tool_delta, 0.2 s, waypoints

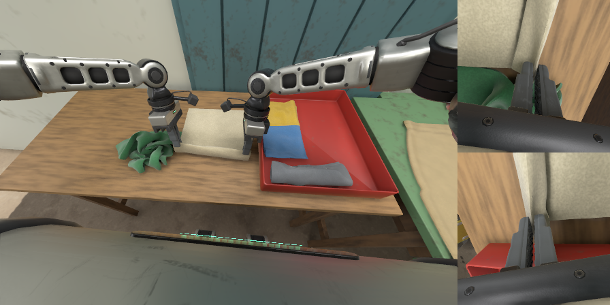R 57 421 274, -12 95 -30, 4 31 95, 5. L -172 412 299, 8 95 -31, -8 -30 -95, 5. Base. Head 5 58. Camera 1271, 0 85 53, 100 0 0

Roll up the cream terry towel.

R499515500517500501501 L498483502483500499501 B500500500
